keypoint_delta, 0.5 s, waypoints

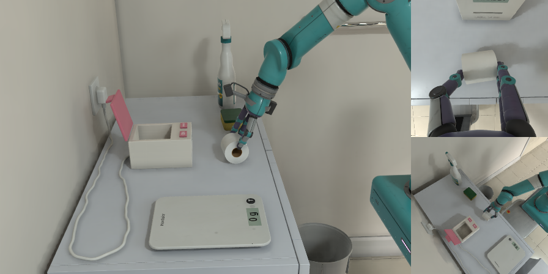R 69 461 1021, -43 90 2, -5 -5 100, 52, tips 0 -31 124, 10 35 132, -10 36 132. Camera 1320, -1 41 91, 100 3 0

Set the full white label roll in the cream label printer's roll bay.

R440415506487493515495498485t500514498i501491500m500490501
